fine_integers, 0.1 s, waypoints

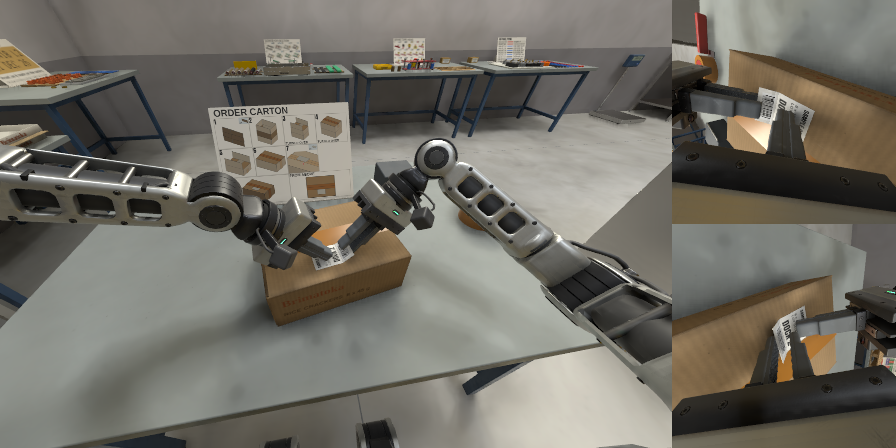R 413 -78 133, -14 68 -72, -14 70 69, 16. L 404 -29 125, 14 -66 -74, -14 73 -67, 0. Base. Head -8 42. Camera 122 -12 452, 74 -10 -67, -14 -99 0
41278,-7785,13298,2856,-28341,-11449,1613,40358,-2908,12536,-2829,28494,-10966,0,0,0,0,-1401,7326

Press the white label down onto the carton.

41477,-8521,14697,2821,-28334,-11406,1612,40362,-2872,12294,-2725,28564,-10919,0,-22,3,-4,-1357,7326
